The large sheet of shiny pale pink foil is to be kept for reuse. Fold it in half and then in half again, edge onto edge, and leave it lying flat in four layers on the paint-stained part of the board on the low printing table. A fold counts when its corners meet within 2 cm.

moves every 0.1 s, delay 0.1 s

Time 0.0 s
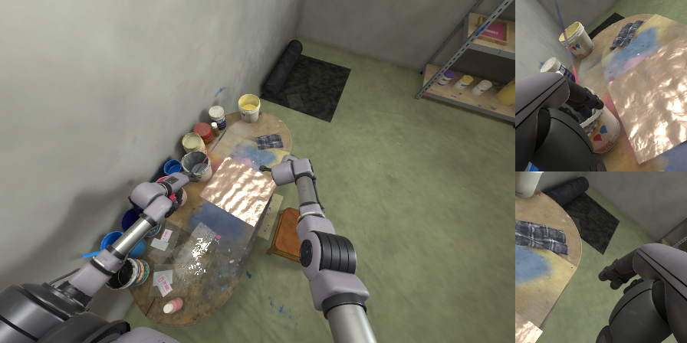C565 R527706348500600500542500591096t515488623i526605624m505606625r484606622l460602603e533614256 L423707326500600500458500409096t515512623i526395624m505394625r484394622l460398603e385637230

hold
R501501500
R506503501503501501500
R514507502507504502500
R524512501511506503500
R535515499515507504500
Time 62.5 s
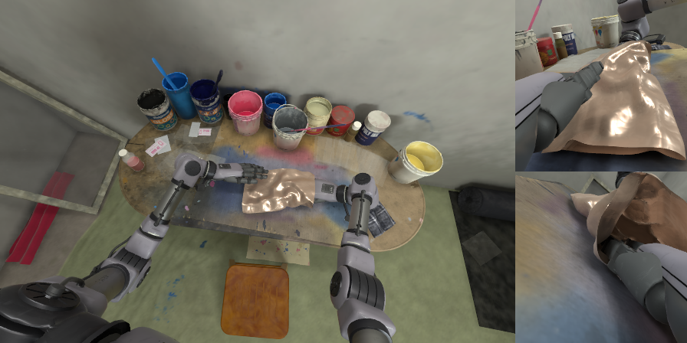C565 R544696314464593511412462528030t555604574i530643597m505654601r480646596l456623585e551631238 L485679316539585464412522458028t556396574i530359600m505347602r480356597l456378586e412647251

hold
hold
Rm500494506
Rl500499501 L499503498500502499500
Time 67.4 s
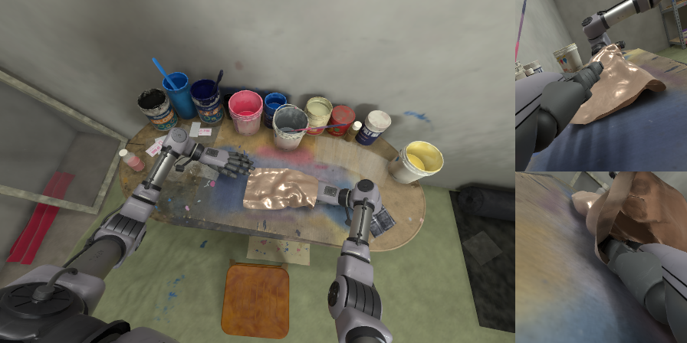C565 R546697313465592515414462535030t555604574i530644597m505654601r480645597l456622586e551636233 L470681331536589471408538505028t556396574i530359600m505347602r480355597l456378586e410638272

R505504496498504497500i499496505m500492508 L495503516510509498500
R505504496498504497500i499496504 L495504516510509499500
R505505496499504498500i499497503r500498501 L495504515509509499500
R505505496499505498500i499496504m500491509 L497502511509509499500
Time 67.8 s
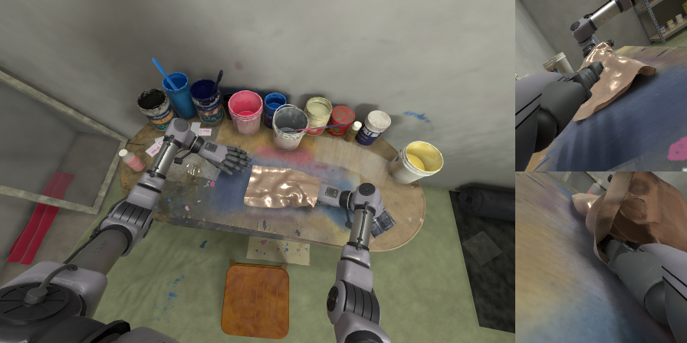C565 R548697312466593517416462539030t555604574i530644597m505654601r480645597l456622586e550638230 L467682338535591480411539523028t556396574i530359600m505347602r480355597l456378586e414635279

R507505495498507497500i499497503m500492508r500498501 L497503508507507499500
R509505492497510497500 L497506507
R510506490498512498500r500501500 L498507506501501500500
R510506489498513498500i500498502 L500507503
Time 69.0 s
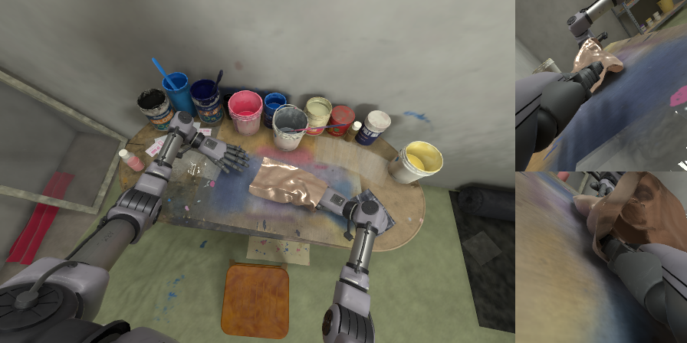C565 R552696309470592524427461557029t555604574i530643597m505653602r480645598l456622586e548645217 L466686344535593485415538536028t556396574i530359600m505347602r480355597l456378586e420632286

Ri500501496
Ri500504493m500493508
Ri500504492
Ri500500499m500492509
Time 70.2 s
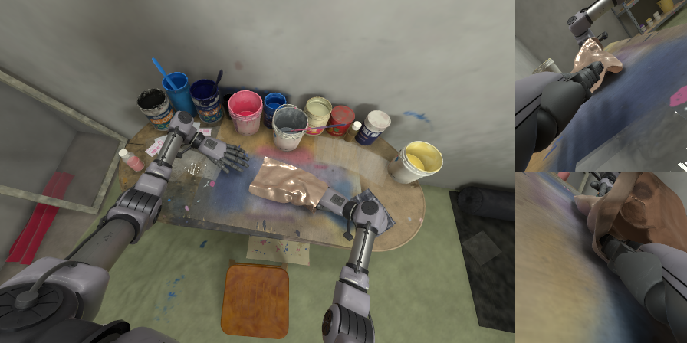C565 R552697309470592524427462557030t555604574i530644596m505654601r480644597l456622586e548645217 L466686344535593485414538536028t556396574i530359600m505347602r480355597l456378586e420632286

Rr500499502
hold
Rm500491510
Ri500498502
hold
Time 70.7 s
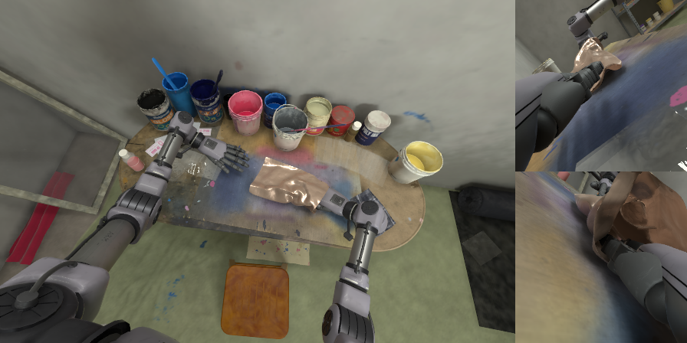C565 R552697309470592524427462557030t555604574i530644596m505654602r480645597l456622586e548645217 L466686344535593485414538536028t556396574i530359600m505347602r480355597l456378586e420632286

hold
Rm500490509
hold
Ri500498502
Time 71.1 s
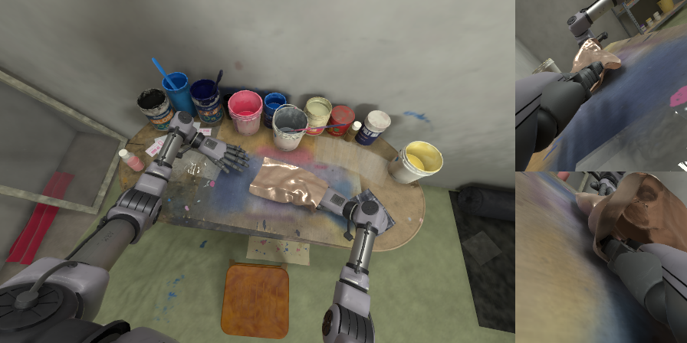C565 R552697309470592525427461557029t555604574i530643597m505653602r480645598l456622586e548645217 L466686344535593485414538536028t556396574i530359600m505347602r480355597l456378586e420632286

Rm500491509
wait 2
Ri500498503
hold
R501500500497499498500
R500492503497497497500
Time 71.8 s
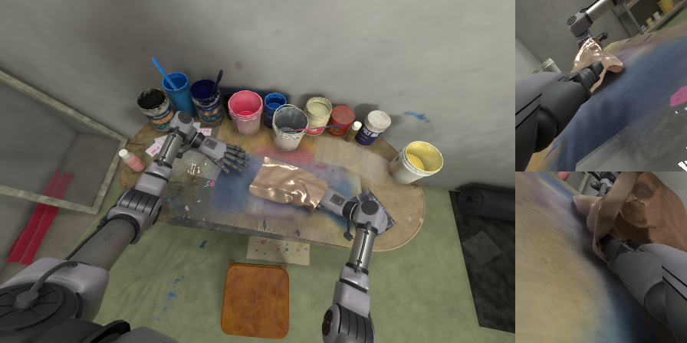C565 R552697309470592524427462557030t555604574i530643597m505653602r480645598l456622586e548645217 L466686344535593485414538536028t556396574i530359600m505347602r480355597l456378586e420632286

R497485506497495497500m500491509
R493481509498495498500i500500499m500494506r500501499
R490480511499494499500i500501498m500501500
R489481511499492500500i500502498m500507493
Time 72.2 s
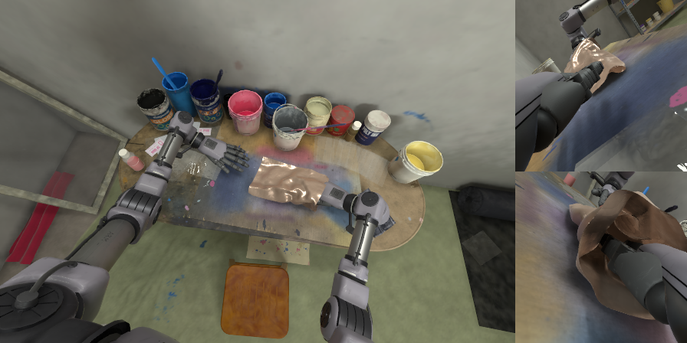C565 R550690311471594520423465552024t555604574i530641599m505645611r480644598l456622586e547643222 L466686344535593485414538536028t556396574i530359600m505347602r480355597l456378586e420632286

R488482512500491500500m500508492
R488482512500492500500
R487483511500493501500
R488484510500494501500
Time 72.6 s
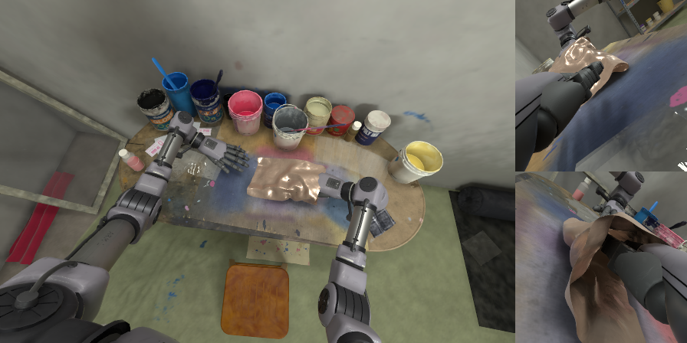C565 R545682316469594516417465543029t555604574i530643597m505653603r480645598l456622586e545639229 L466686344535593485414538536028t556396574i530359600m505347602r480355597l456378586e420632286

R491489507500496500500
R496495503500498500500
hold
hold
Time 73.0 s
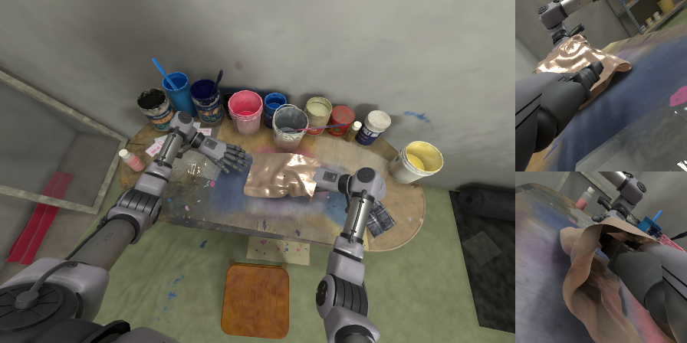C565 R542679319468593515415464538029t555604574i530643597m505653602r480645598l456622586e544636234 L466686344535593485414538536028t556396574i530359600m505347602r480355597l456378586e420632286

hold
hold
hold
hold
hold
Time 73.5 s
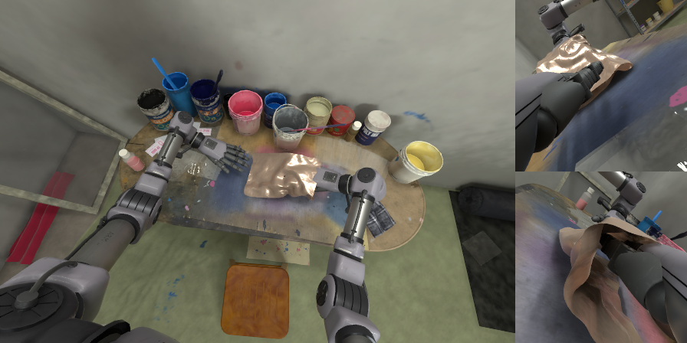C565 R542679319467593515415464538029t555604574i530643597m505653602r480645598l456622586e544636234 L466686344535593485414538536028t556396574i530359600m505347602r480355597l456378586e420632286

hold
R499496501 L493503506500495500500
R498492501 L486506513500491499500
R497488502 L485511517500489498500
R497487502500499501500 L491515517500489498500
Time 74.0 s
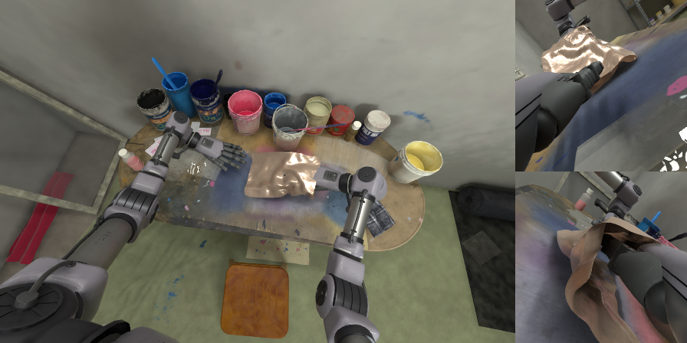C565 R542677319468593515415464539029t555604574i530643597m505653602r480645598l456622586e544636234 L462687348537592488412539528028t556396574i530359600m505347602r480355597l456378586e418631287

R498487502 L499518513500490499500
R499489502500499500500 L505518509500493499500
R500494500500499500500 L505510505500497499500
L502503502
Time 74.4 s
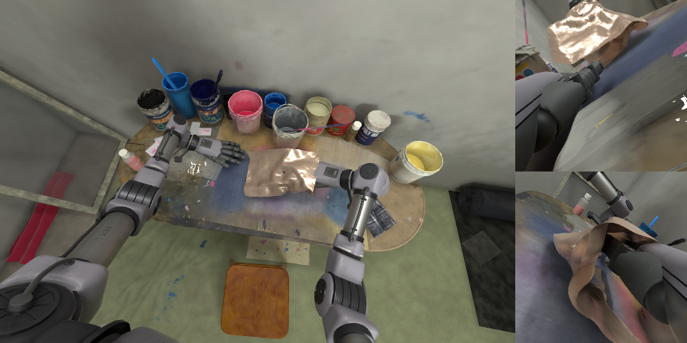C565 R541672320467593515415464537029t555604574i530643597m505653602r480645598l456622586e543636235 L462694352540591492410541517028t556396574i530359600m505347602r480355597l456378586e420628291

R499500500
hold
hold
hold
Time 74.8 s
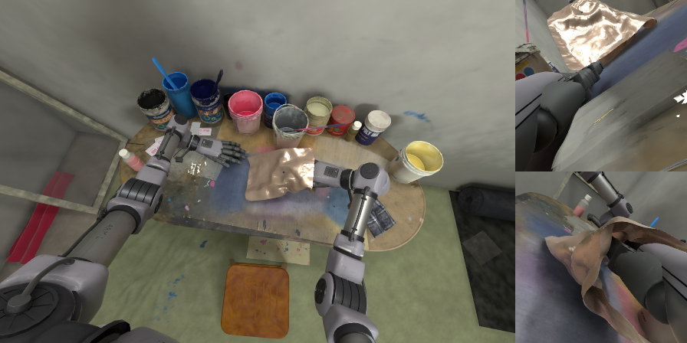C565 R540671319467593515415464537029t555604574i530643597m505653602r480645598l456622586e543635235 L462695353540591492410541517028t556396574i530359600m505347602r480355597l456378586e421627292

L500500500
hold
hold
hold
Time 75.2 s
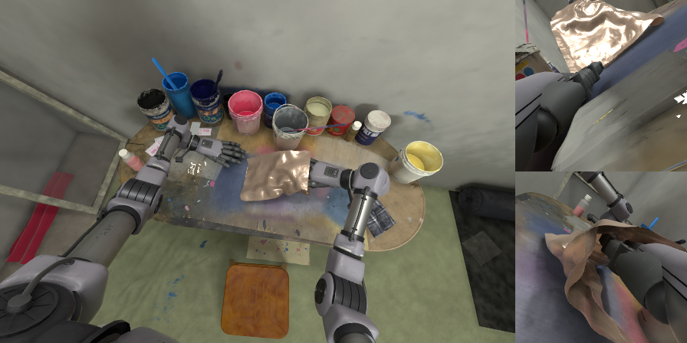C565 R540671319467593515415464537029t555604574i530643597m505653602r480645598l456622586e543635235 L462695353540591492410541517028t556396574i530359600m505347602r480355597l456378586e421627291

hold
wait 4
L507501501
L514502502
L519502501
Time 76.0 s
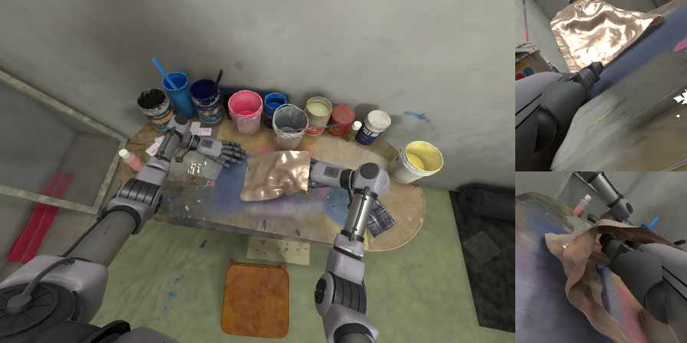C565 R540671319467593515415464537029t555604574i530643597m505653602r480645598l456622586e543635235 L463695353540591492410541517028t556396574i530359600m505347602r480355597l456378586e422627292

L519501499
L518500495
L517499493500501500500
L516499491
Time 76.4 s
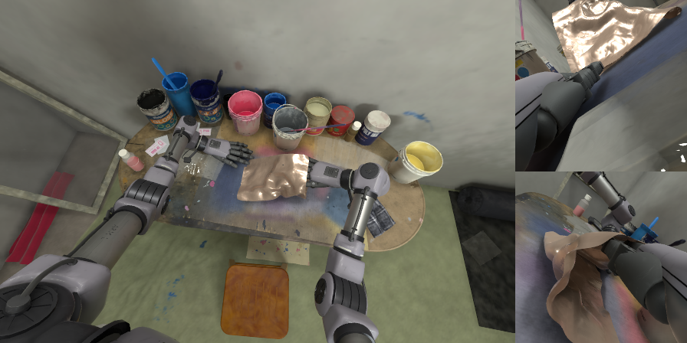C565 R541671319467593515415464537029t555604574i530643597m505653602r480645598l456622586e543635235 L471695352540591492410541517028t556396574i530359600m505347602r480355597l456378586e426629291

L515498490500501500500
L513498487500501500500
L510498484500502500500
L507499483
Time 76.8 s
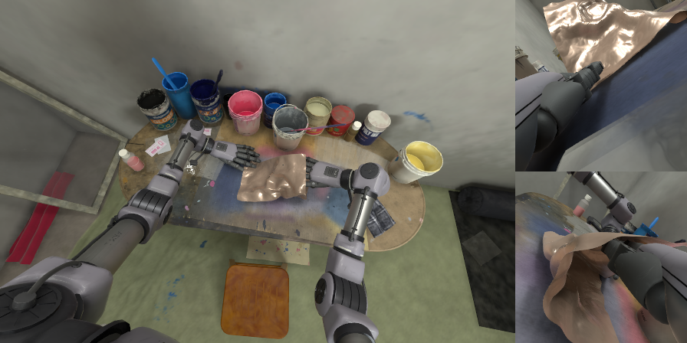C565 R541671319467593515415464537029t555604574i530643597m505653602r480645598l456622586e543635235 L477694348540591492410541518028t556396574i530359600m505347602r480355597l456378586e426633285

L505499483500501500500
L503499483500501499500
L501499484500502499500
L499500490
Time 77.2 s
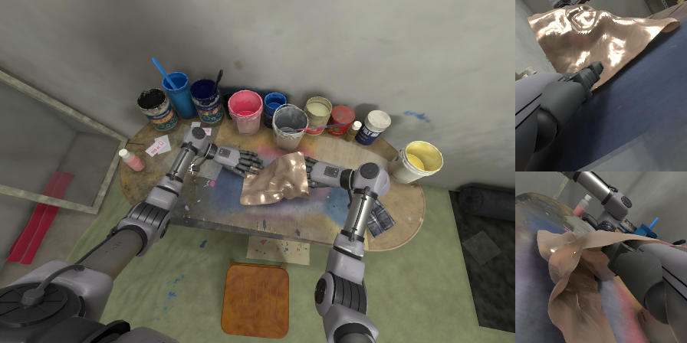C565 R541671319467593515415464537029t555604574i530643597m505653602r480645598l456622586e543635235 L479694341540591491411541520028t556396574i530359600m505347602r480355597l456378586e424638278

hold
R500500501 L500500500
hold
hold
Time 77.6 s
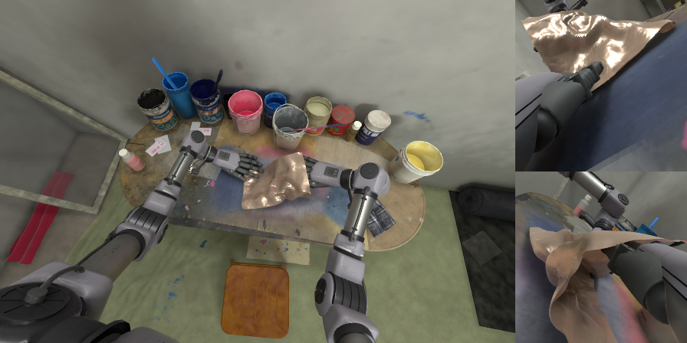C565 R541671319467593515415464537029t555604574i530643597m505653602r480645598l456622586e543635235 L479694338540591490411541521028t556396574i530359600m505347602r480355597l456378586e423640275

hold
hold
hold
R502510499 L492494498500497501500
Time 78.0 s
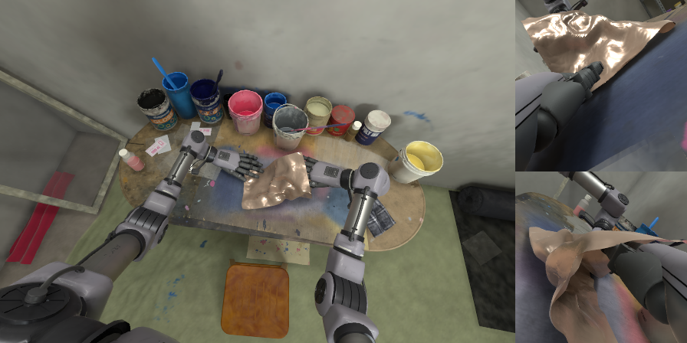C565 R540672319467593515415464537029t555604574i530643597m505653602r480645598l456622586e543635235 L479694338540591490411541521028t556396574i530359600m505347602r480355597l456378586e423640276

R505520498 L484489493500493502500
R504527496 L481490486500491502500
R503527495500500499500 L484495480500491501500
R503526495 L487498479500491501500
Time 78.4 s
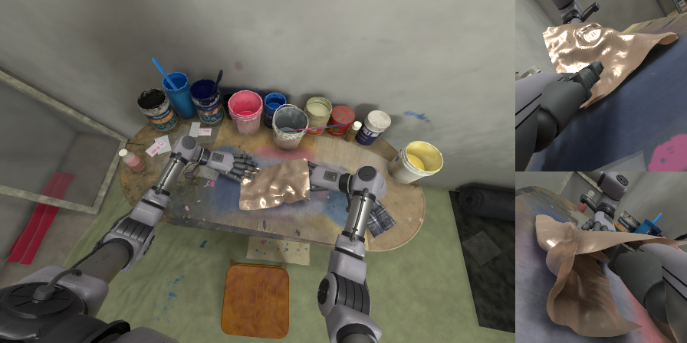C565 R542680319466593514415464537029t555604574i530643597m505653602r480645598l456622586e545635235 L473690334538592494409538513028t556396574i530359600m505347602r480355597l456378586e414641269

R503522496 L491500481500492501500
R502514498 L494500488
L498500495500498500500
R500500501
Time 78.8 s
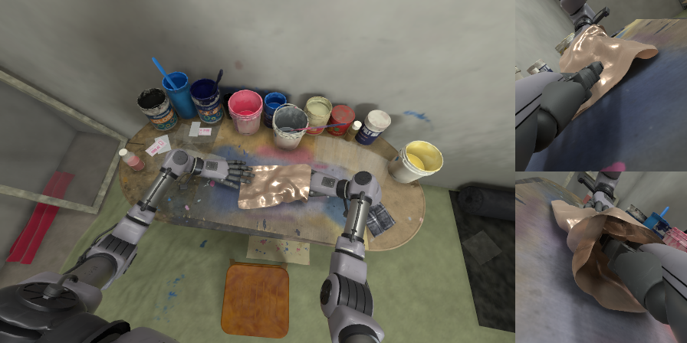C565 R543688317467593514414464537029t555604574i530643597m505653602r480645598l456622586e546635234 L470690328537593498407537504028t556396574i530359600m505347602r480355597l456378586e404642258

hold
hold
hold
hold
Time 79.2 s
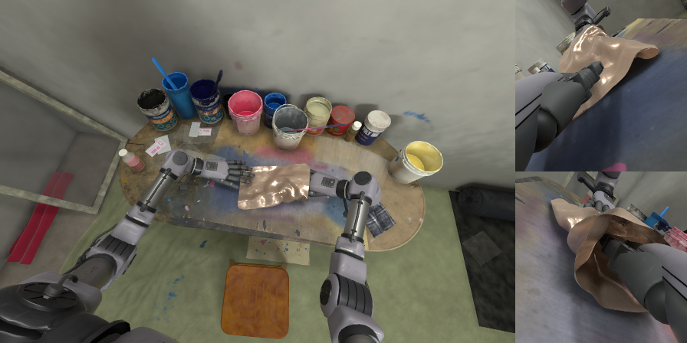C565 R543688317467593514414464537029t555604574i530643597m505653602r480645598l456622586e546636234 L470690328537593498407537504028t556396574i530359600m505347602r480355597l456378586e403642258

hold
R500500501
hold
hold
hold
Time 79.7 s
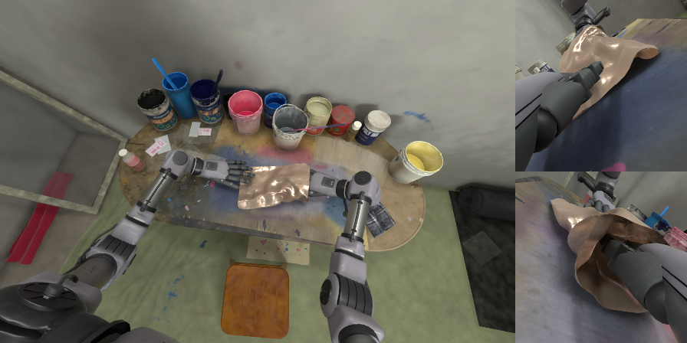C565 R543688317467593514414464537029t555604574i530643597m505653602r480645598l456622586e546635234 L470690328537593498407537504028t556396574i530359600m505347602r480355597l456378586e403642258

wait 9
R500501500 L493505502
R500502499 L488509503
R499502499 L489514503
R498502498 L494517502500501500500
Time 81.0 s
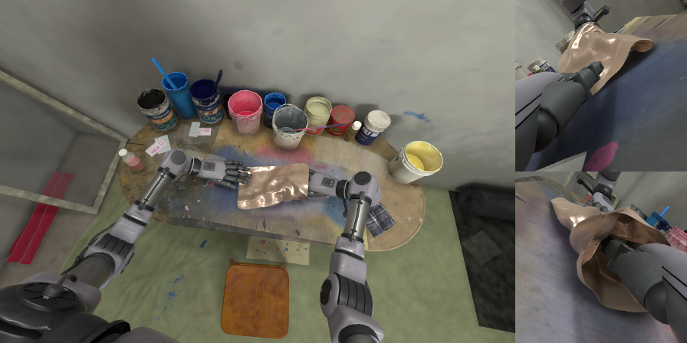C565 R543688317467593514414464537029t555604574i530643597m505653602r480645598l456622586e546636234 L467693329537593498407537504028t556396574i530359600m505347602r480355597l456378586e402642259

R499502498 L500514506500504500500
R499502497 L504507511500507500500i500498497
R498502497 L506504515500510501500i500499498
R497502497 L507503518500511502500i500499498
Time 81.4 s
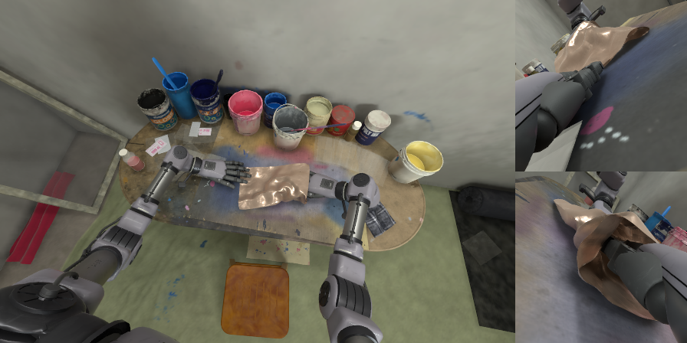C565 R542689316467593514414464537029t555604574i530643597m505653602r480645598l456622586e546636233 L467697332539592495409539511031t556396574i530356596m505345600r480355597l456378586e406641263

R497503496 L507503517500511502500i500499498r500501501
R497503495 L508502517500511502500i500499498m500502503
R497502495 L508502515500511503500i500499498m500503503r500501502
R497502495 L508502514500510503500i500500497m500503504
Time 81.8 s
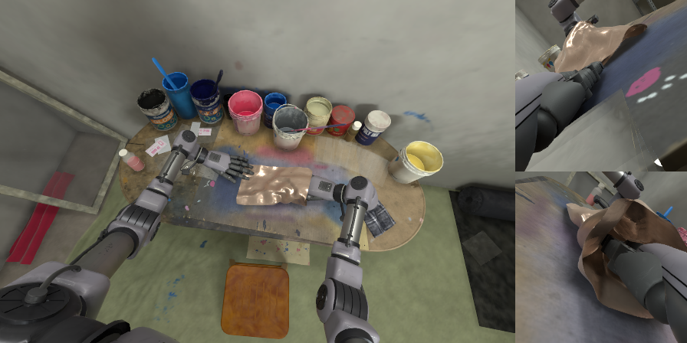C565 R541690314467593515414464537029t555604574i530643597m505653602r480645598l456622586e544638231 L470697339538592489412540526031t556396574i530355595m505345600r480355596l456378586e418638277

L506502509500506502500i500499496m500504504
Lm500504505r500502503
Li500501502
Lm500505506
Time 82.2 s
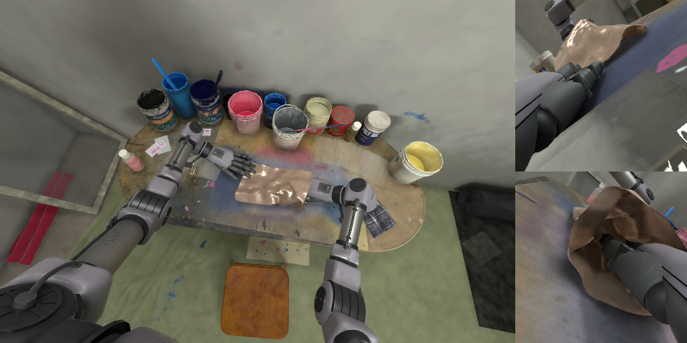C565 R540691313467593515414464537029t555604574i530643597m505653602r480645598l456622586e543639230 L472697342537592486414540532031t556396574i531355592m505345600r480354596l456378586e426633285

Lr500501501
Li500501503m500506506
Lm500506506
Li500502502m500506506
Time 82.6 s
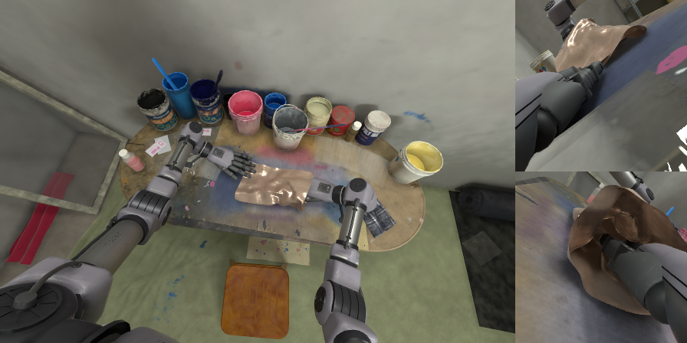C565 R540691313467593514414464537029t555604574i530643597m505653602r480645598l456622586e543639230 L472697342537592486414540532031t556396574i530355596m505346600r480355597l456378586e426633285

Li500502502r500500499
Lm500506506r500500499
Li500502502m500506507r500500498
Lr500500498
Li500502502r500499497
Lr500498495
Li500502503r500497494
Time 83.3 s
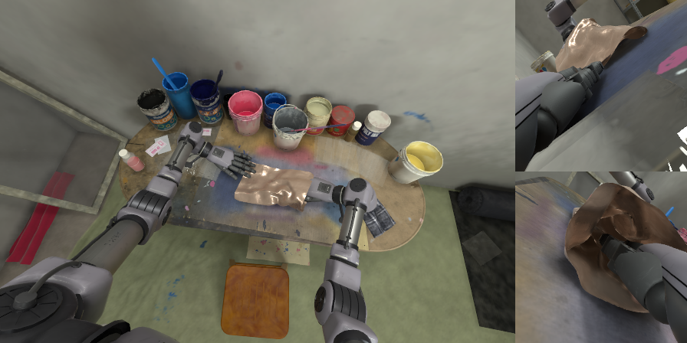C565 R540691313467593514414464537029t555604574i530643597m505653602r480645598l456622586e543639230 L472697342538592486414540532030t556396574i530356596m505346601r480355598l456378586e426633286

Lr500497495
Lr500501501
Lm500507507r500502504
Li500503503r500503505
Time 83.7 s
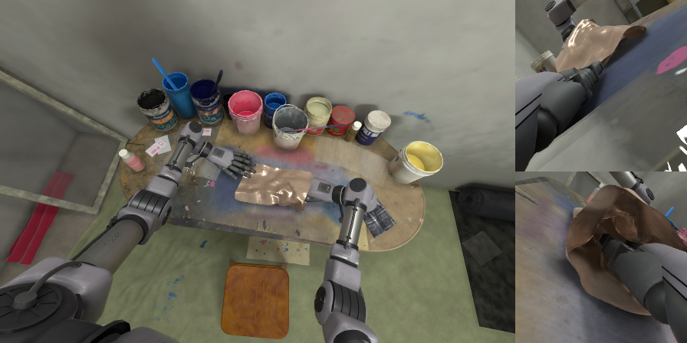C565 R540691313467593514414464537029t555604574i530643597m505653602r480645598l456622586e543639230 L472697342537592486414540532030t556396574i530356596m505346601r480352593l456378586e426633286

Lm500507508
hold
L500503499501500503500
R500502499 L506503497i500503503
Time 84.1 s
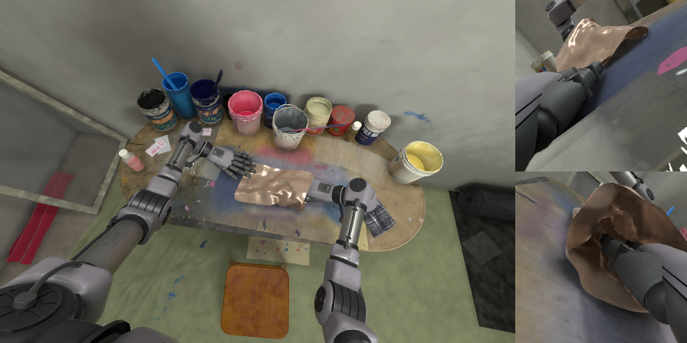C565 R540691313467593514414464537029t555604574i530643597m505653602r480645598l456622586e543639230 L472697342537592486414540532030t556396574i530356596m505346601r480355597l456378586e426633286

R500503498500499500500 L513504496
R501503497 L516505495m500507507
R501503497500498500500 L517505495m500506506
R501503497 L516505495i500503504m500508507
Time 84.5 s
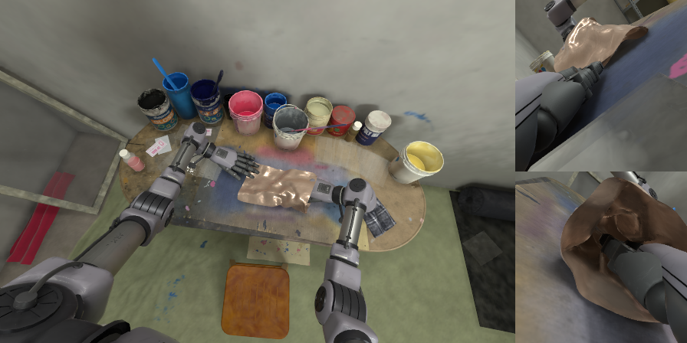C565 R540691313467593514414464536029t555604574i530643597m505653602r480645598l456622586e544638230 L476697341537592486414540532030t556396574i530357596m505346602r480355597l456378586e428634285

R500502497 L517505494
R500502497500499500500 L517505494m500508508
R501502497 L516505494
R501501497499499500500 L516505494
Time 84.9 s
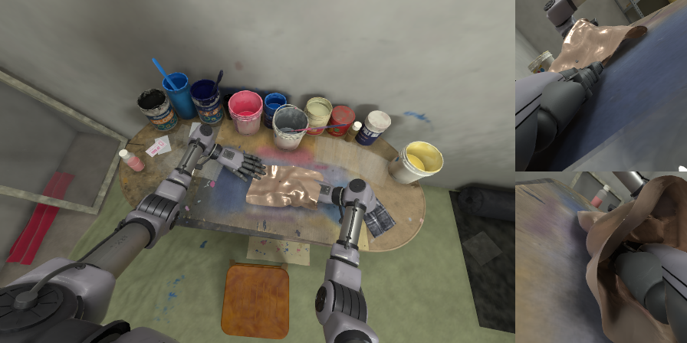C565 R540692312467593514413464534029t555604574i530643597m505653602r480645598l456622586e544638230 L482697340538592486414540532030t556396574i530356596m505346601r480355597l456378586e431635283

R501501496499498500500 L516504494i499504504m500508509
R500501495500498500500 L515504494r500501500
R499501492500498500500 L513505495
R497501488500497500500
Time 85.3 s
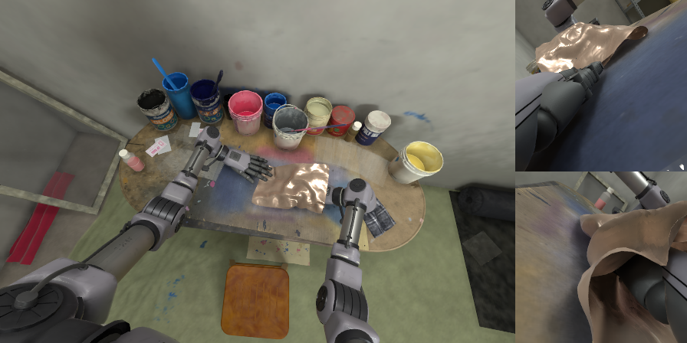C565 R540693311467593513413464533029t555604574i530643597m505653602r480645598l456622586e544638230 L489697338538592486414540532029t556396574i530357597m505347602r480355598l456378586e435636282

R496501488500497500500
R497501492
hold
Li499504504m500508509
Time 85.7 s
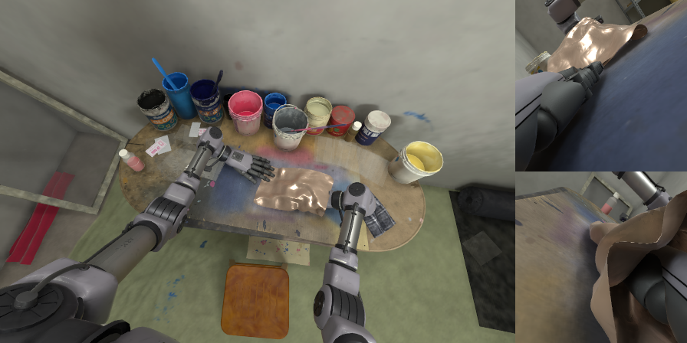C565 R539693307466593512412464530029t555604574i530643597m505653602r480645598l456622586e543640228 L490697338538592486414540532030t556396574i530357597m505346601r480356597l456378586e436636281

R500500499
hold
R500500499 Lm500507508
Lm500508508
